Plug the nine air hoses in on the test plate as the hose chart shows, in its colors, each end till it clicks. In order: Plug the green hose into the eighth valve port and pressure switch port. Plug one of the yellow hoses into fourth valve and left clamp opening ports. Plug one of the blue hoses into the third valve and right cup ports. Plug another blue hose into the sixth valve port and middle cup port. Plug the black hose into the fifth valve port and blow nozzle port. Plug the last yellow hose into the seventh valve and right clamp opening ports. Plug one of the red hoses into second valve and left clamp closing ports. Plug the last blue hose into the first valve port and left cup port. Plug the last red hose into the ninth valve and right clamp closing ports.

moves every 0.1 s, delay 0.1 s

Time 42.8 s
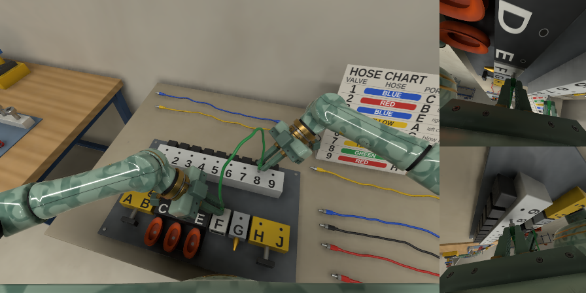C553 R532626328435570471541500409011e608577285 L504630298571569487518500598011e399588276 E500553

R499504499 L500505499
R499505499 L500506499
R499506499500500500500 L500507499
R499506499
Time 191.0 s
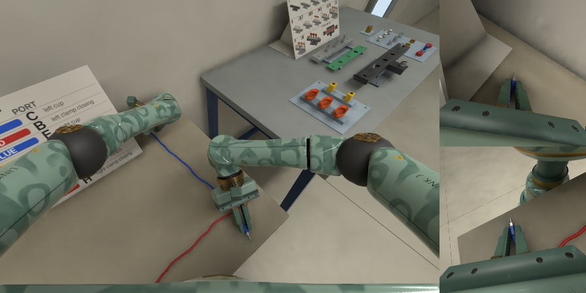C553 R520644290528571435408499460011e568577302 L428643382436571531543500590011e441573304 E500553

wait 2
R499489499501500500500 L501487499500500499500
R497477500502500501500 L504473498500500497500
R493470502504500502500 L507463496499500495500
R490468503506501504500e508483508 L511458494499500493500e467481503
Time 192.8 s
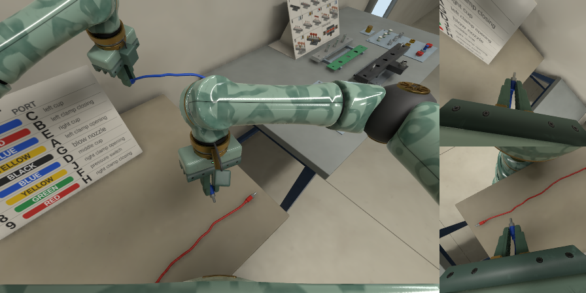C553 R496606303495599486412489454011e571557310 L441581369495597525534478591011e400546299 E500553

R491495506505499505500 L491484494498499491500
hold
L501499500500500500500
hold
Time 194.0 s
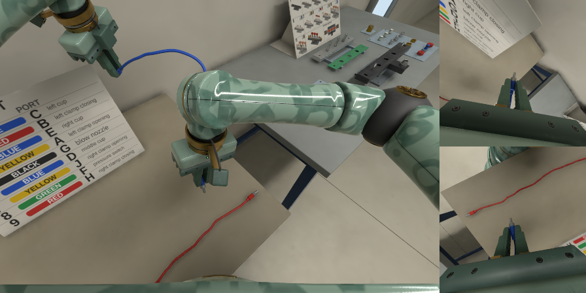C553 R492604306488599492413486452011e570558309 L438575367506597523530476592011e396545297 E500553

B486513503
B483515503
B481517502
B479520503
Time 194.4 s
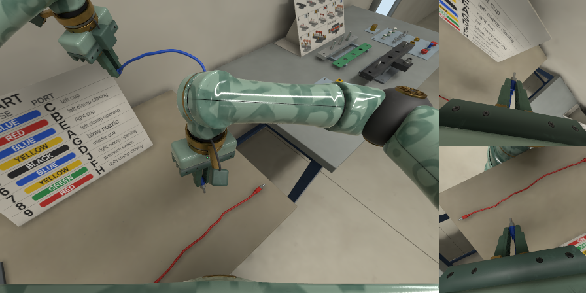C553 R492604306489599492413486452011e570558308 L438575367506597523530476592011e396545296 E500553

B477521504
B475523504
B473525504
B471526504
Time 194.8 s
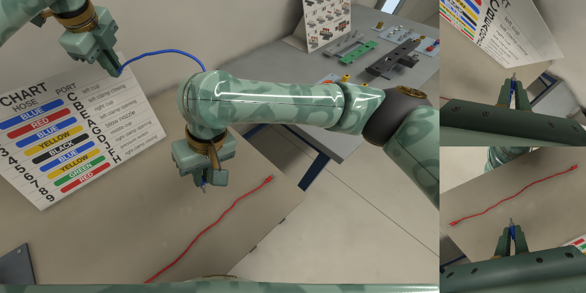C553 R492604306489599492413486452011e569558308 L438575367506597523530476592011e395545296 E500553

B469527504
B468529505
B467530505
B466531505
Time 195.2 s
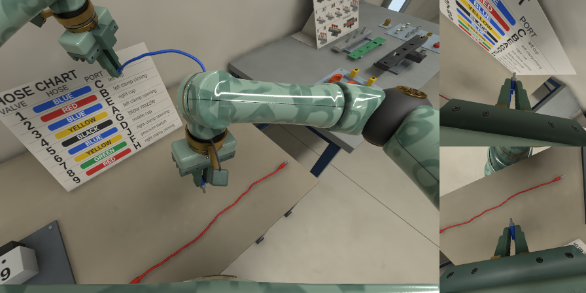C553 R492604306489599492413486452011e571558310 L438575367506597523530476592011e397545297 E500553

B464532505
B463533505
B462534506
B462535506
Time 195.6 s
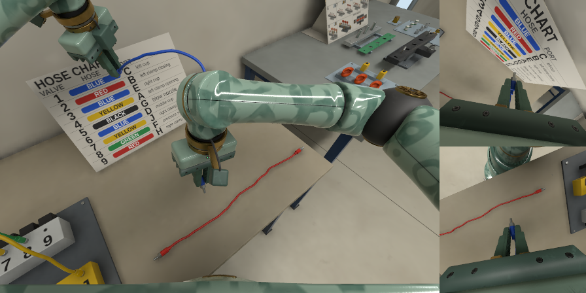C553 R492604306489599492413486452011e569558308 L438575367506597523530476592011e395545295 E500553

B462535506
B461535506
B460536506
B460536506
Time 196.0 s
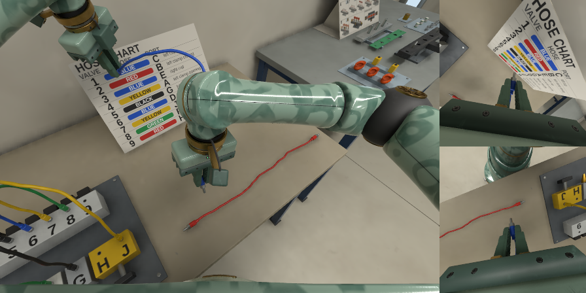C553 R492604305489599492413486452011e569558307 L438575367506597523530476592011e394545295 E500553

B461535506
B461535506
B461535505
B462535505
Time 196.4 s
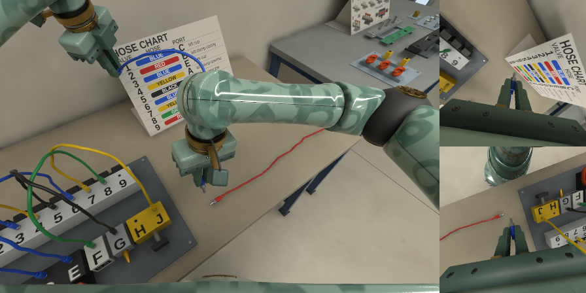C553 R492604306489599492413486452011e569558308 L438575367506597523530476592011e395545295 E500553

B462534506
B463533506
B464533505
B465531505
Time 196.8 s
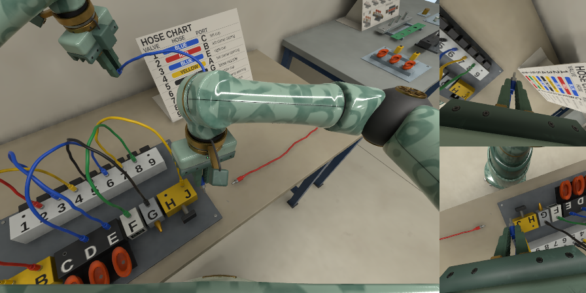C553 R492604306489599492413486452011e571558310 L438575367506597523530476592011e397545298 E500553

B466530505
B468530505
B469528505
B471526504
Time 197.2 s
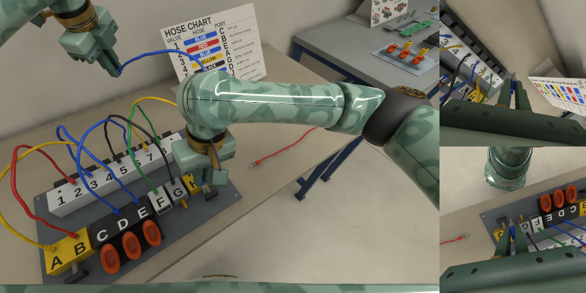C553 R492604306489599492413486452011e569558308 L438575367506597523530476592011e395545296 E500553

B473525504
B474524504
B476522504
B478519503
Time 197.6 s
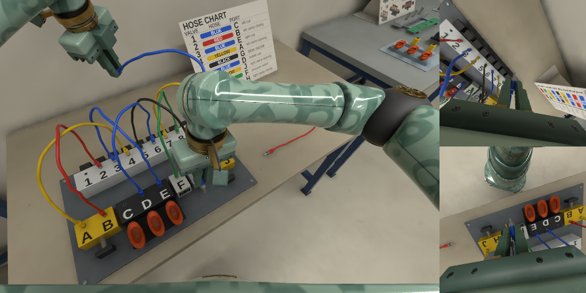C553 R492604306489599492413486452011e571558310 L438575367506597523530476592011e397545298 E500553

B480518503
B483516503
B485514502
B487512502
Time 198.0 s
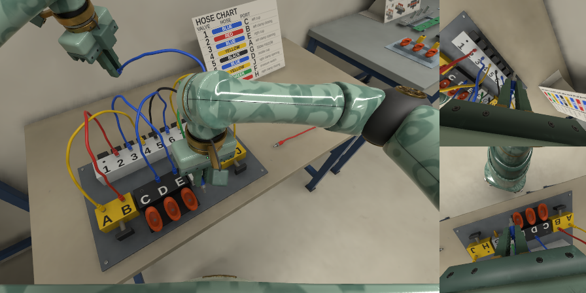C553 R492604306489599492413486452011e570558309 L438575367506597523530476592011e396545297 E500553

B489509502
B492507501
B494506500
hold
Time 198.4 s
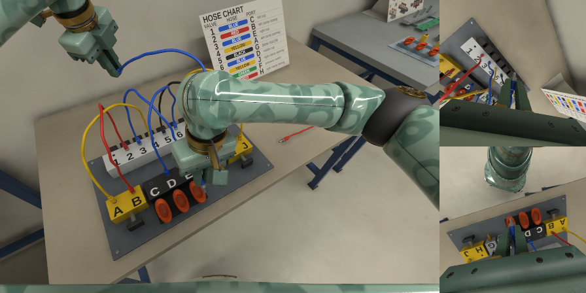C553 R492604306489599492413486452011e571558310 L438575367506597523530476592011e397545298 E500553

hold
hold
hold
hold
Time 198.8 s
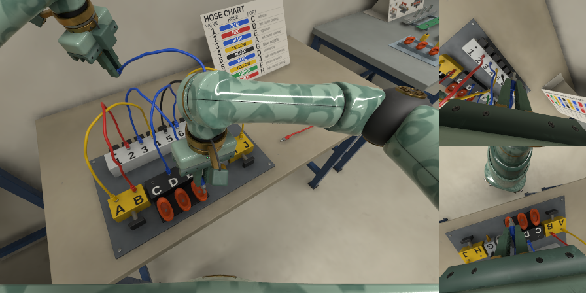C553 R492604306489599492413486452011e571558310 L438575367506597523530476592011e397545297 E500553

hold
hold
hold
hold
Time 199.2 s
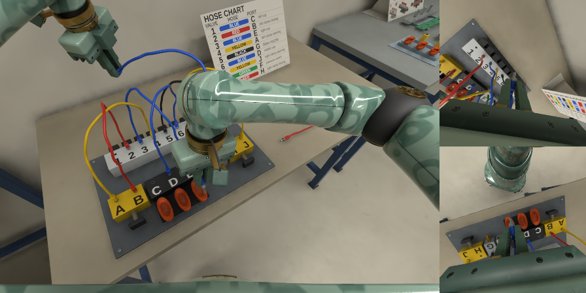C553 R492604306489599492413486452011e571558310 L438575367506597523530476592011e397545297 E500553

R490504499505500502500 L489503492498499495500
R480509498510500505500 L477507484495497490500
R473511497513500506500 L471512479493496487500
R471511498515499507500 L471514478493496486500
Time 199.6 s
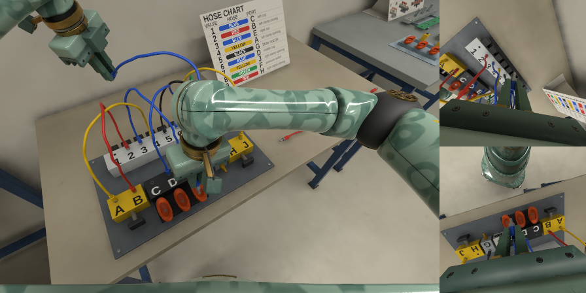C553 R485607305483599503414487451011e567562309 L430579362517597518524479595011e389548291 E500553

R471510500516499507500e480519493 L473517478493496486500
R471508501516498507500 L477519478493495486500
R471506503516497507500 L482522478493494486500
R472504505516497507500 L486525479493495486500
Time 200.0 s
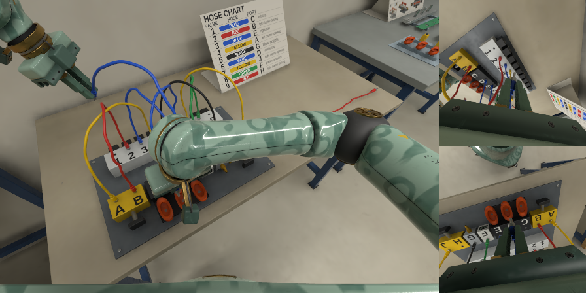C553 R472611306473593525417491445011e558569306 L420587352536593510513484598011e380552279 E500553

R474501508515496507500 L492526482494495486500
R476499512515494507500 L497525485494494486500
R478499516514493507500 L501525487494494486500
R480501518513492507500 L503526490495495486500
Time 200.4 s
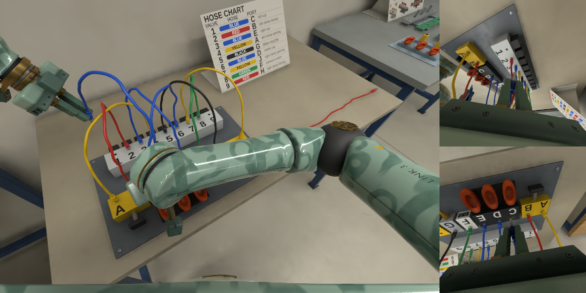C553 R463611310464584540421495439011e553573304 L418597346552585506503491600011e376558271 E500553

R483507520512491507500 L506530492495495486500
R487513521511492506500 L507533494496496486500
R491519517508494505500 L506534496497497490500
R495523510505496503500 L504531498499498494500
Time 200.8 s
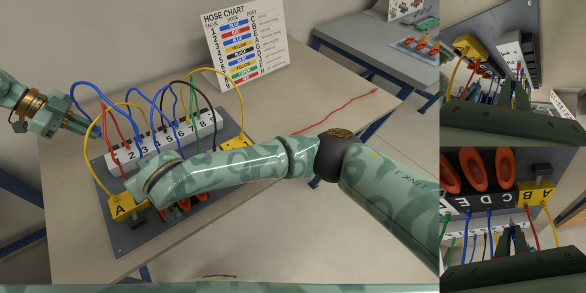C553 R455615318452573548429499430011e554576302 L420611343569573504495498600011e378565269 E500553

R498523505 L502527499499498497500
R500520503501499501500 L501522499
R501511501 L501512499
hold
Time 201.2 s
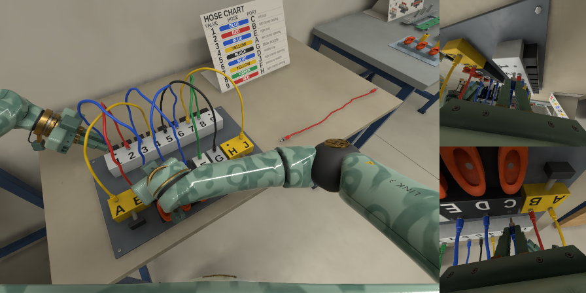C553 R454624320448570549431500428011e555580300 L421622342572570505493500600011e380570269 E500553

hold
hold
R500500500
hold
L500499500
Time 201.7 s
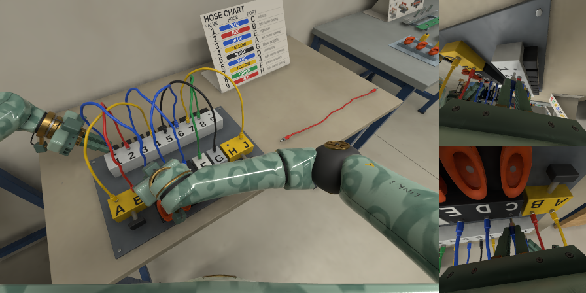C553 R454625320448570549431500428011e555580300 L421623342571570505493500600011e380570269 E500553

L500498501
hold
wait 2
R500501499 L501501499
R500504499 L500504498
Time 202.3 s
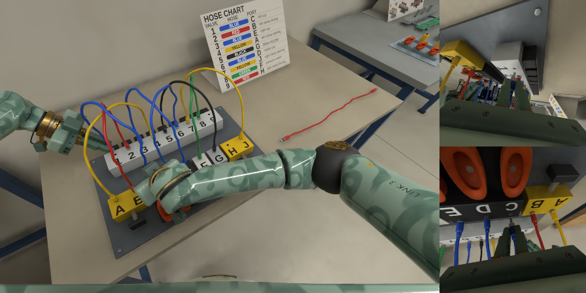C553 R454625320448570549431500428011e555580300 L421622343571570505493500600011e380570269 E500553

R500506499 L500506497
R500506500 L500506498
R500506500 L500506499
R500506499 L500507500
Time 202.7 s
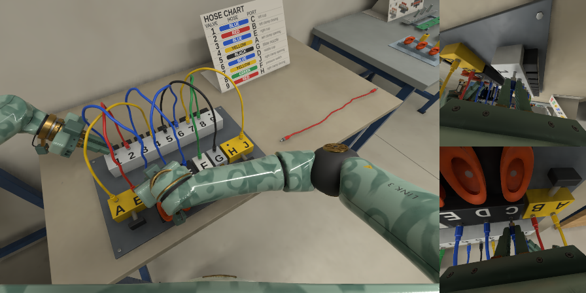C553 R454627320448570549431500428011e555581299 L421625342571570505493500600011e381571269 E500553

R500507500 L500508500
R500507500 L500507499
R500505500 L500505499
R500506500 L500506499
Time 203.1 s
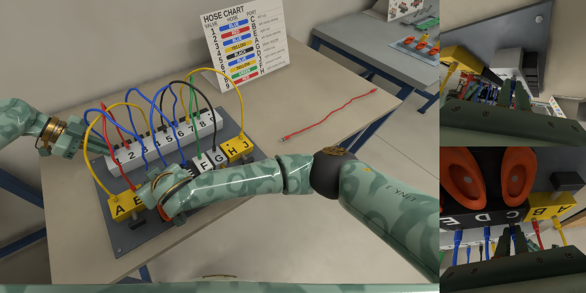C553 R454629320448569550431500428011e555582299 L421627343572570506493499600011e381572269 E500553

R500507500 L500507499
R500507500 L500507499
R500508500 L500507499
L500507499
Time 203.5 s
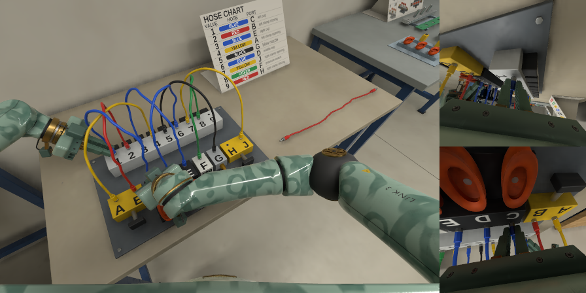C553 R454630320448569550431500428011e555583298 L421628343572569506493499600011e382573269 E500553

R500506500
R500506500 L500507499
R500507500 L500508499
R500508500
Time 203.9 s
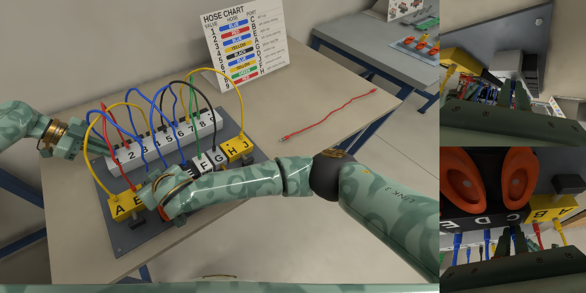C553 R454630321448569550431500428011e554583298 L420628343572569506493499600011e382573270 E500553

R500509500 L500509499
hold
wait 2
R500505500 L500506499
R500502500 L500503499
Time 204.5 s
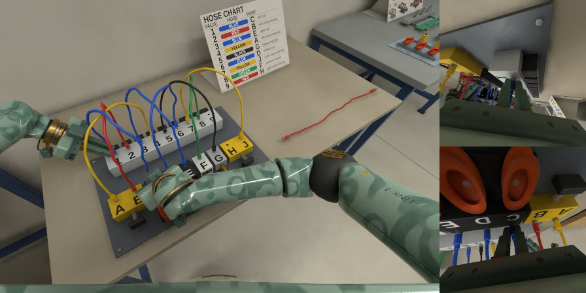C553 R454630321447568550431500428011e555583298 L420628343572569506493499600011e382573270 E500553

R500500500 L500501499
R500499500 L500499499
hold
hold
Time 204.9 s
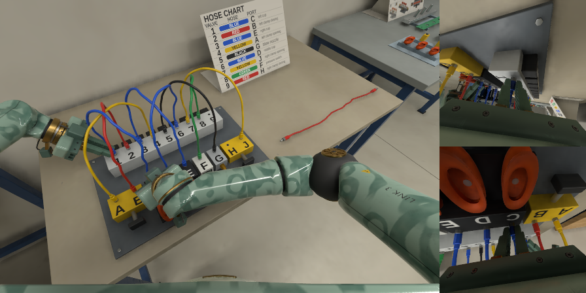C553 R454630320448570549431500427011e555582298 L421628342571570505493500600011e382572269 E500553

R501499500501500500515 L500499499500500500514
R501499500501500500514
hold
hold
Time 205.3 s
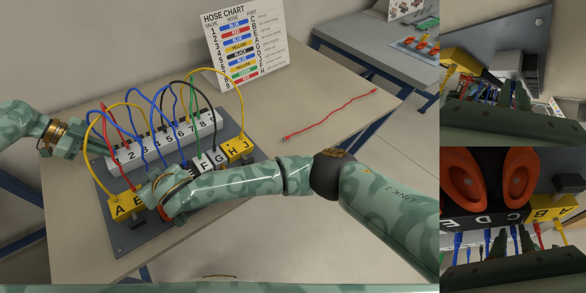C553 R454630320448570549431500427025e555582298 L421628342571570505493500600011e382572269 E500553

hold
hold
R504495497 L495495500
R511487493500500499500 L487486499500500501500
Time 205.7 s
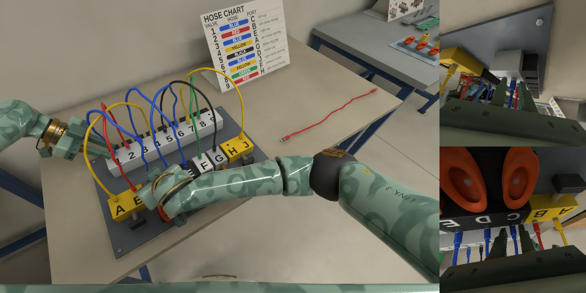C553 R454630320448570549431500427025e556582298 L421628342571570505493500600025e381572269 E500553

R518479490499500496500 L481476498501500503500
R524474490499500493500e514487510 L479468497501499504500
R530471492499500491500e515482512 L478463497501498506500
R535470494499500488500e515478513 L479459498501498508500
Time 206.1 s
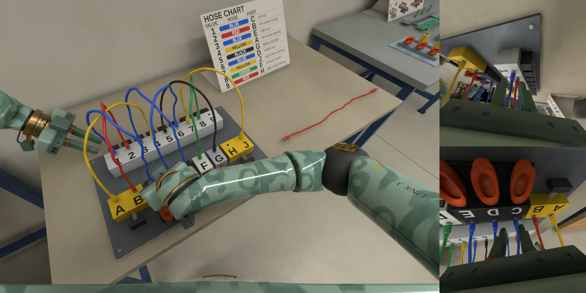C553 R465619316454575548432506427025e562578302 L411614341567574508491498600025e376564265 E500553

R538470497498499486505e514474514 L482457499501498509505
R540471499498498485500e514469515 L484456499501497510500
R542473501498498484500 L487457498501497511500
R543474503497498483500 L491457497501497512500
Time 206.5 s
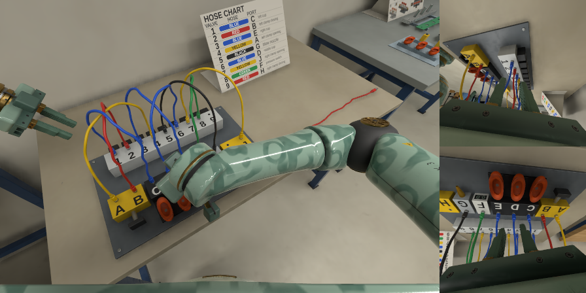C553 R480607315468583546435516426030e569565308 L404597341556582511488495599030e371553262 E500553

R544475503496497482500 L495458496501497512500
R544477504496496482500 L499459496501497512500
R543480505496495483500 L502462496501496512504
R543482505495495484500 L507463496501496512500
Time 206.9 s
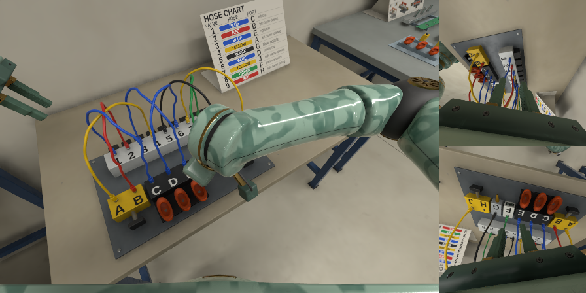C553 R499597317487590541445528421030e578549311 L402579339539591515484490598031e370546262 E500553

R544484505495494484500e523473497 L512465495501497512497
R544486505494493485500e525478495 L517468495501497513500
R541489505494493486500e523482494 L519472495500496512500
R537492505494493487500e520487493 L520476495500497510500
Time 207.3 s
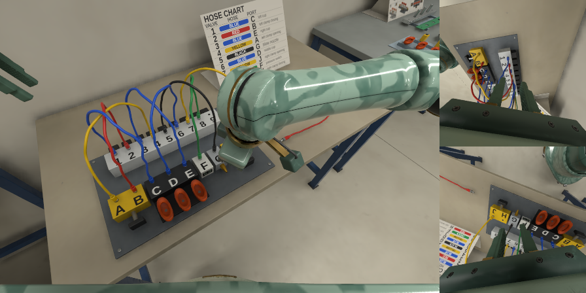C553 R517591319504594533460532414030e589539309 L408564337520596519481485597031e372540268 E500553

R527494504496495491500 L515483496500498507500
R513497501498498496500 L507493497
L501499499
L499500500500500500500
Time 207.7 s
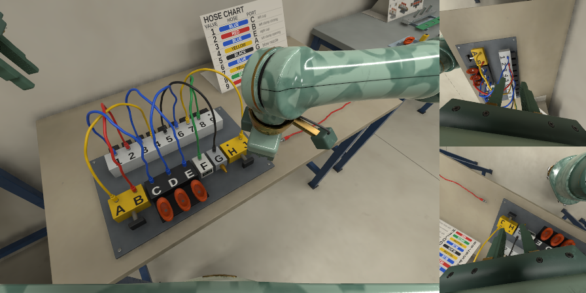C553 R526590320511595529469531410030e593538307 L413559336511597519480483596031e373538271 E500553

hold
R501500500
hold
hold
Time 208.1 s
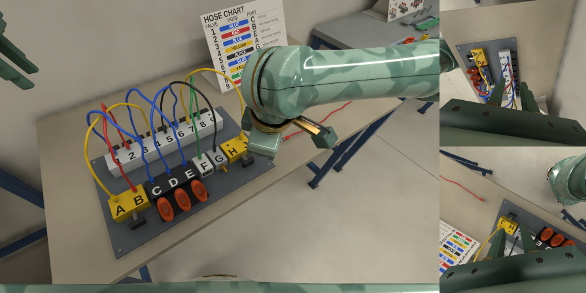C553 R526590320511595529468531410030e593538307 L413559336511598519480483596031e373538271 E500553

B501496501
B502489503
B503482506
R503500500500500500500 B505474508
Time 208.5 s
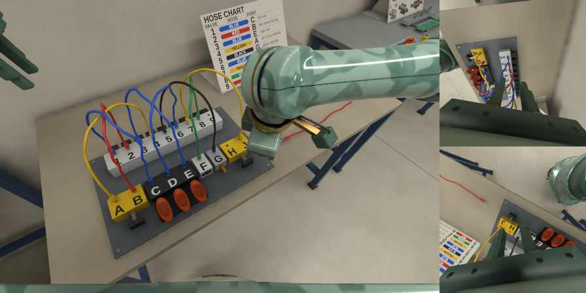C553 R527590320512595529468531410030e595538308 L413559336511597519480483596031e375538271 E500553

B507466510
B508460512
B509454513
B510448515
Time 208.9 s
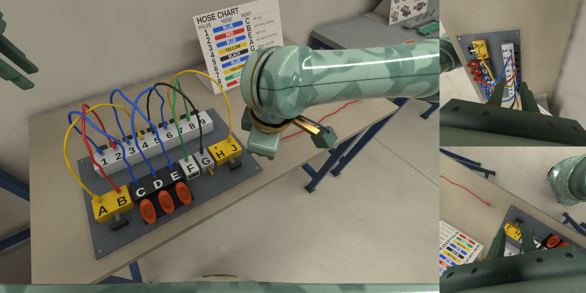C553 R527590320512595529469531410030e596538308 L413559336511597519480483596031e376538271 E500553

B511443517
B512439518
B513435519
B514433520
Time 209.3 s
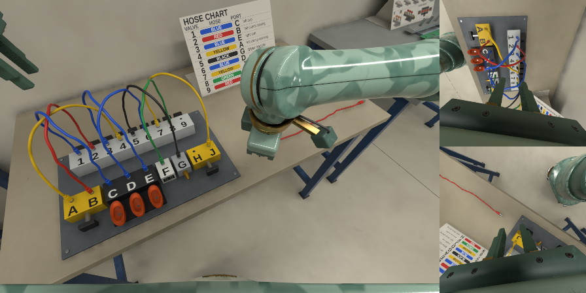C553 R527590320512595529469531410030e596538309 L413559336511597519480483596031e377538271 E500553

B514431520
B514431520
B514430520
B514432520
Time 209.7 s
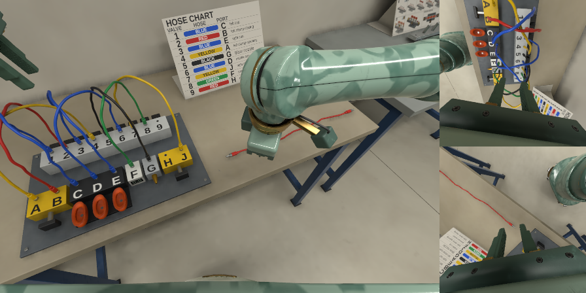C553 R527590320512595529469531410030e596538309 L413559336511597519480483596031e377538271 E500553

B514434519
B513436519
B512441518
B511445516
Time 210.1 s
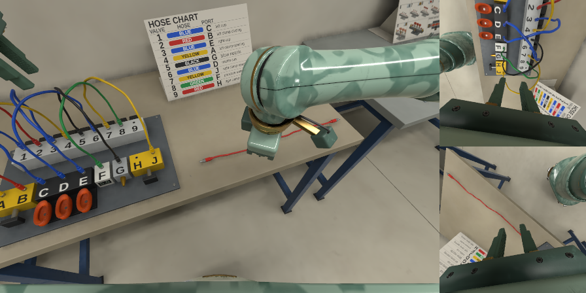C553 R526590320512595529468531410030e595538308 L413559336511598519480483596031e376538270 E500553

B510450514
B509455513
B507462511
B506469509
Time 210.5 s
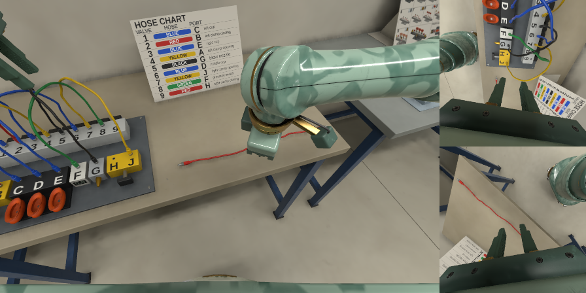C553 R526590320512595529469531410030e594538308 L413559336511598519480483596031e374538271 E500553

B505477507
B503484505
B501492502
hold
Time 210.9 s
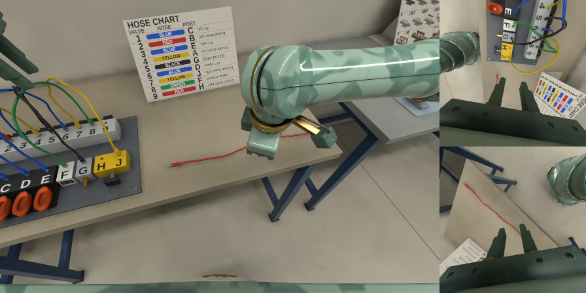C553 R526590320512595529468531410030e592538307 L412559336511598519480483596031e373538271 E500553

hold
hold
hold
hold
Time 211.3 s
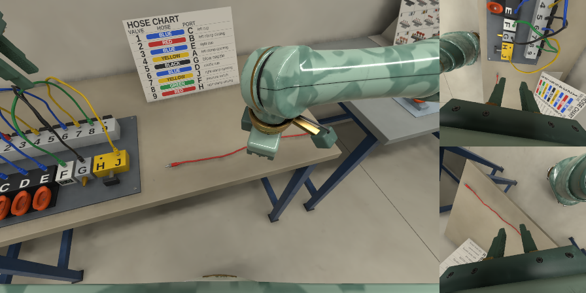C553 R526590320512595529469531410030e593538307 L413559336511597519480483596031e373538271 E500553

hold
hold
R513502509498496497500 L513509499499500505500
R527504520496492493500 L526519499497501510500
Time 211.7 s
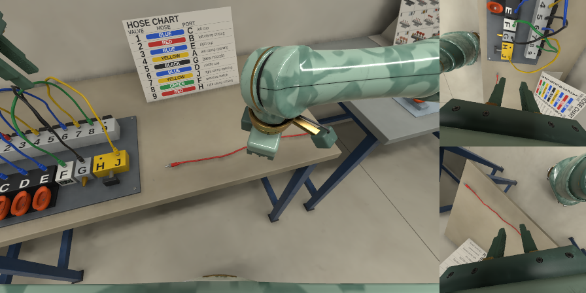C553 R527590321512595529470531410030e595538307 L413559336510598519479483596031e374538272 E500553

R536506528495490491500 L535525500496501513500
R540508531495489490500 L536529500496501515500
R540509531496488489500 L534532499496501516500
R539510531496488488500e512516492 L533534499495501516500
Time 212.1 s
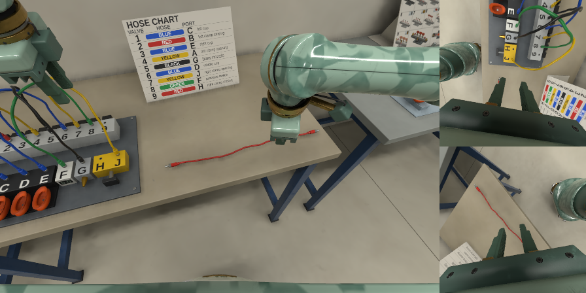C553 R543593333521595524488526404030e603543302 L428571336490599513484485598031e383539285 E500553

R540512533496488487500 L532535501495500516500
R539515533497487487500 L530536503496500516500
R537517533498487487500 L528537503496501516500e541500530
R535519533498488486500 L526538503496500516500
